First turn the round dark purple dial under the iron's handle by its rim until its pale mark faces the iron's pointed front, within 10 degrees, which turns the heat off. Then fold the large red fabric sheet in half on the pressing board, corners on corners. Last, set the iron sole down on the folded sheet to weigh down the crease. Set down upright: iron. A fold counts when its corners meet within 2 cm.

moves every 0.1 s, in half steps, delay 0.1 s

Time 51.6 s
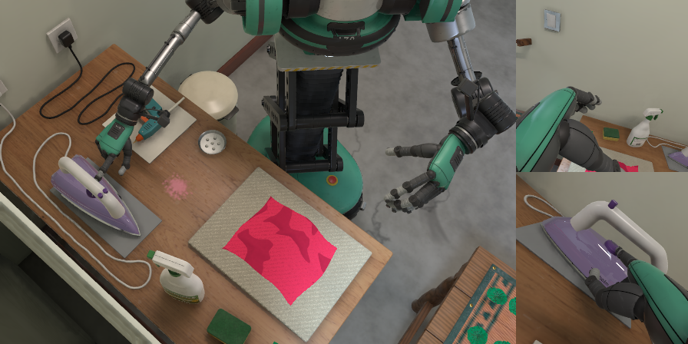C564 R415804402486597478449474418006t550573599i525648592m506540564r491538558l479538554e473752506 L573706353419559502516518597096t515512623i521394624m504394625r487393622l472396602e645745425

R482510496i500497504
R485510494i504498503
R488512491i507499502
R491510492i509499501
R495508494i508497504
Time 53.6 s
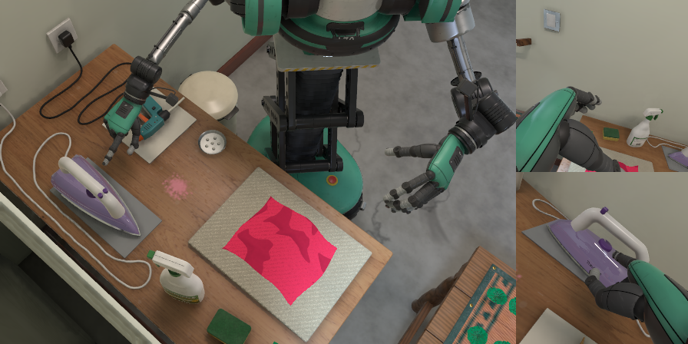C564 R422796413488597481448478418003t550573599i526641600m506540564r491538558l479538554e480745517 L572706353420559502516518597096t515512623i521394624m504394625r487393622l472396602e646745425

R505506448
R503510422i500500499
R492510423
R481510439i500498502
R476512453
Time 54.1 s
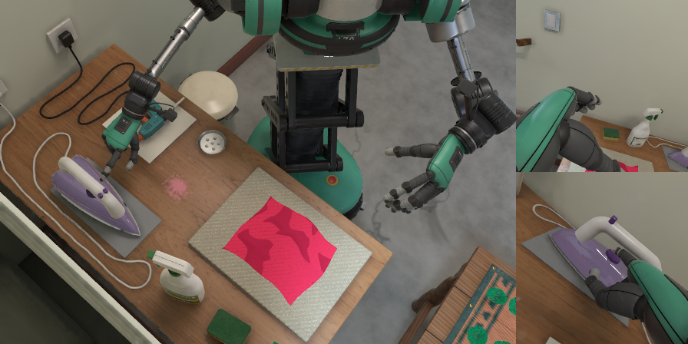C564 R421797401488598481448478418004t550573599i527645595m506540564r491538558l479538554e475753507 L573706353420559502516518597096t515512623i521394624m504394625r487393622l472396602e646745425

R478514469
R489520486
R498518497
R500512500
R500504500
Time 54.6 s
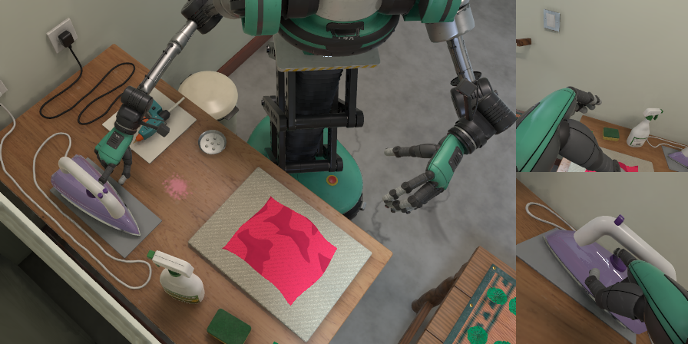C564 R417802394488598481448478418004t550573599i527644596m506540564r491538558l479538554e472756500 L572706353420559502516518597096t515512623i521394624m504394625r487393622l472396602e645745425

Ri500498502
Ri500497503
R500502500i500496504
R500506500i500496505
R501508502
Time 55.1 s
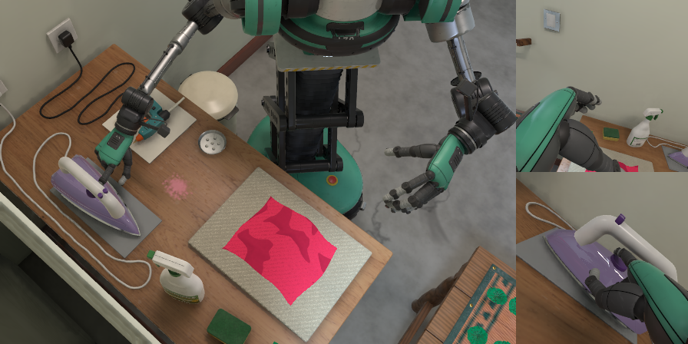C564 R417802394488597481448477418004t550573599i527644596m506540564r491538558l479538554e472756500 L573706353420559502516518597096t515512623i521394624m504394625r487393622l472396602e645745425

R501508502i501496506
R501508502
R500510500i501494507
Ri501495506
Ri502498502
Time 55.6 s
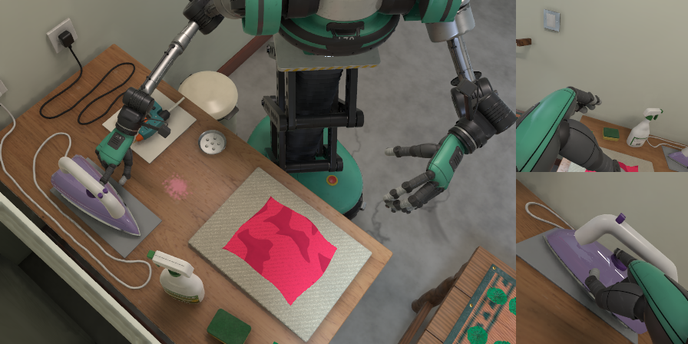C564 R417803394487597480448476418004t550573599i527645596m506540564r491538558l479538554e472756500 L573706353420559502516518597096t515512623i521394624m504394625r487393622l472396602e645745425

Ri503501498
Ri503504494
Ri503504494
R500506500i503504493
R500504500i501504493
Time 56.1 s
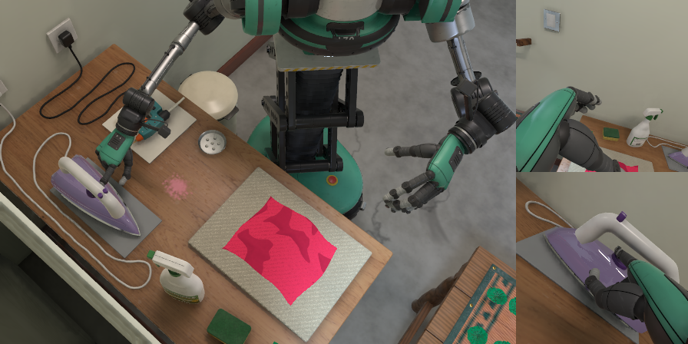C564 R417803394487597480447476418006t550573599i528648592m506540564r491538558l479538554e473756500 L573706353420559502516518597096t515512623i521394624m504394625r487393622l472396602e645745425

R500506500i499504493
R501506502i497504493
R500506500i496503495
R500506500i495502498
R500506500i496499501
